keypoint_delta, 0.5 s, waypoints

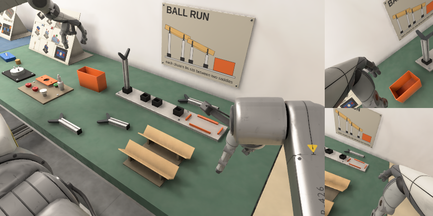R 178 429 407, -18 97 13, 68 2 74, 104, tips 9 -10 133, 26 112 135, 7 113 135, -11 44 71. L -387 374 1013, -1 100 0, -59 0 -81, 69, tips 12 -8 134, 25 -94 135, 7 -94 135, -11 -44 71. Base. Camera 1387, 1 58 81, 100 -1 0

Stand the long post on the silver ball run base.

R547567630448466517446494516t500500500i500500500r500500500 L500500501503499503498499495t500500500i500500500m500500500r500500500 B500500500
